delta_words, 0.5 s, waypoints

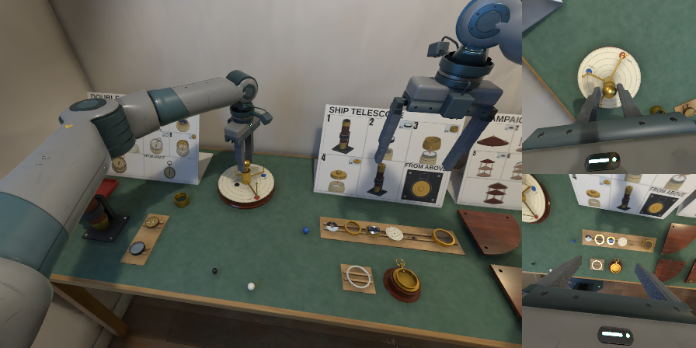R 325 324 401, 0 100 0, 99 0 -17, 128. L -53 515 620, 0 100 0, -48 0 -88, 41. Base. Head 10 42. Camera 629, 0 67 74, 100 0 0

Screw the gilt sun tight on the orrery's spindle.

R right 0 L right 0 ccw 69 B500500500 E499500
